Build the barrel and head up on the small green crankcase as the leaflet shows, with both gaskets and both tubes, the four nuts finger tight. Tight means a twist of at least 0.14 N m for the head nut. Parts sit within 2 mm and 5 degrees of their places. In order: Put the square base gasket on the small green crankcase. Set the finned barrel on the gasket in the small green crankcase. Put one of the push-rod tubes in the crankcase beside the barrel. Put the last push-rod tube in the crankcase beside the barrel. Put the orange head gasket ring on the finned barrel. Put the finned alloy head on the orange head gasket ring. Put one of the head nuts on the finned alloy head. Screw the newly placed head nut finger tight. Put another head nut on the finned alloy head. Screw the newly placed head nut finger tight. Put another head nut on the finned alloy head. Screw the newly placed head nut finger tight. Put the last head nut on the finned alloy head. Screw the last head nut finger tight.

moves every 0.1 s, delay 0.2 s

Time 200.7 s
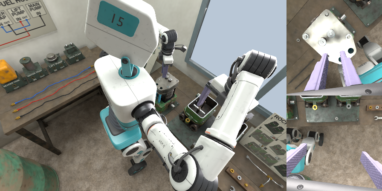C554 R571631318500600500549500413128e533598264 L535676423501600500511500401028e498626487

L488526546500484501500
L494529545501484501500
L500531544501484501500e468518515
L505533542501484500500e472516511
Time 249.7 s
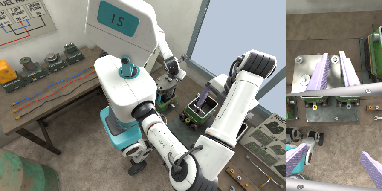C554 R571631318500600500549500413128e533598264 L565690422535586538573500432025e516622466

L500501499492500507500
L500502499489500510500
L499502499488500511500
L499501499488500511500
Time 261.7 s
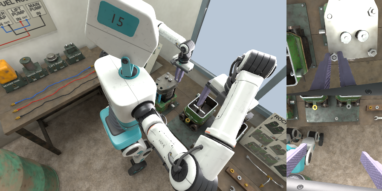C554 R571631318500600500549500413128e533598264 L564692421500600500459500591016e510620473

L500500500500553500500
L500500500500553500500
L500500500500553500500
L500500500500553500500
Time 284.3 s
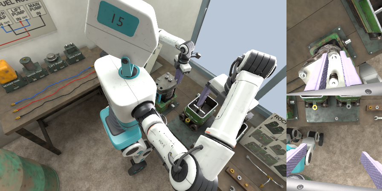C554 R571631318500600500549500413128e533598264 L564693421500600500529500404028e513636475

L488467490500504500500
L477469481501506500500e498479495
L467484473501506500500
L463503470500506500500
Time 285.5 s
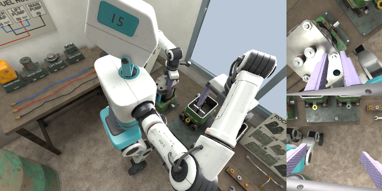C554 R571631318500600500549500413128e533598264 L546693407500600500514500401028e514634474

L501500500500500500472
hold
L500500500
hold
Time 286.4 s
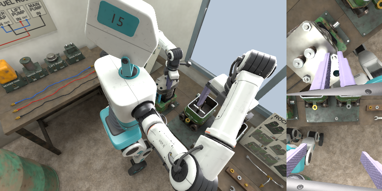C554 R571631318500600500549500413128e533598264 L547693406500600500503500400016e514635474

hold
hold
hold
L499500500500501500514
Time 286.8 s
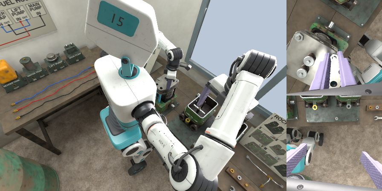C554 R571631318500600500549500413128e533598264 L547693406500600500481500402017e515636474

L499500500500501500511
hold
hold
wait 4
L500489501500500500532
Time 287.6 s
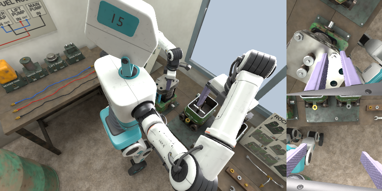C554 R571631318500600500549500413128e533598264 L546693406500600500481500402028e515636474

L500476502
L498463505e493476501
L494457510e486464503
L491461516e481469508
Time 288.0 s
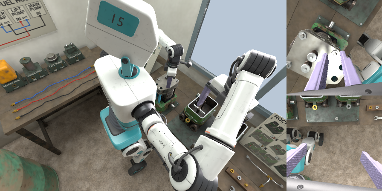C554 R571631318500600500549500413128e533598264 L546684408500600500481500402041e513630474

L489470519e479477511
L490480517e480480510
L493487513e485486507
L497493506
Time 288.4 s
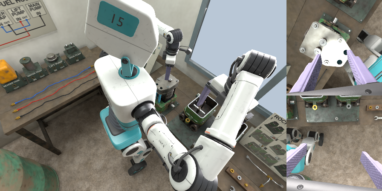C554 R571631318500600500549500413128e533598264 L541669415500600500480500402060e504618478

hold
L500500500
hold
hold
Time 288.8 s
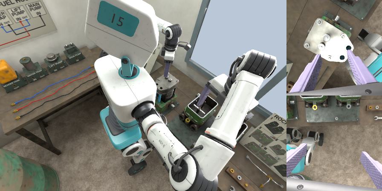C554 R571631318500600500549500413128e533598264 L541668416500600500481500402060e503617479

hold
hold
hold
hold
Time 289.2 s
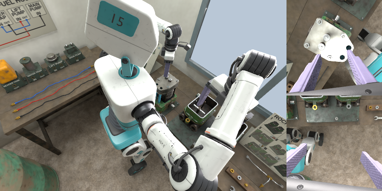C554 R571631318500600500549500413128e533598264 L541668416500600500481500402060e503617479

hold
hold
hold
hold
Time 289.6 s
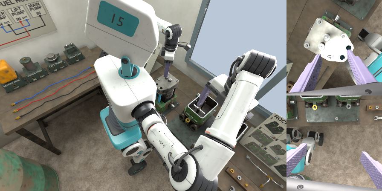C554 R571631318500600500549500413128e533598264 L541668416500600500481500402060e503617479

done
